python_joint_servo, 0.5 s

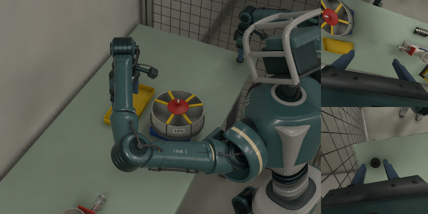R joints 91 66 -107 77 94 -75 -12, 483 -473 40, 0 0 -100, -38 93 0, 50. L joints 131 58 -100 99 -64 110 -116, 401 299 347, 0 0 -100, -33 94 0, 110. Torso joints 400. Base. Camera -398 1015 1390, 48 -52 -71, -73 -68 1
right.servo_j([1.595, 1.150, -1.862, 1.340, 1.640, -1.315, -0.209])
right.gripper.move(0.050)
left.servo_j([2.284, 1.008, -1.746, 1.734, -1.115, 1.928, -2.026])
left.gripper.move(0.110)
torso.move(0.400)
base.move(0.000, 0.000, 0.000)

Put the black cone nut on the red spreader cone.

right.servo_j([1.540, 1.118, -1.863, 1.302, 1.641, -1.262, -0.204])
